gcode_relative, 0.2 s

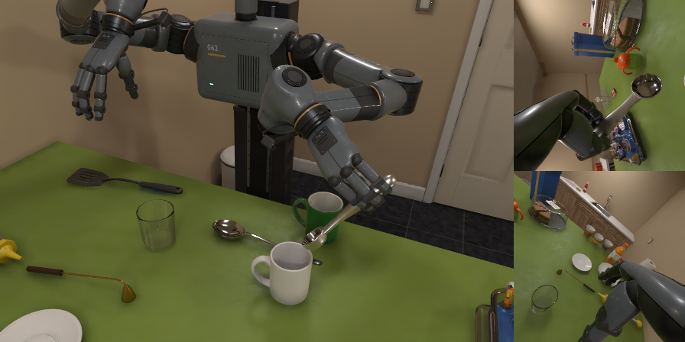R 576 -39 309, 0 0 -100, 100 0 0, 96, tips 17 -13 122, 29 106 124, 6 107 125, -18 107 121. L 591 487 250, -25 70 -67, -91 -41 -9, 19, tips 18 -28 123, 25 -62 125, 6 -63 124, -14 -62 121. Camera 1158 544 628, -78 -35 -53, -42 91 2

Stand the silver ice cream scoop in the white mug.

T2 G91 G1 X7.2 Y-13.8 Z-0.4 A4.9 B4.2 C-4.7 S4.0
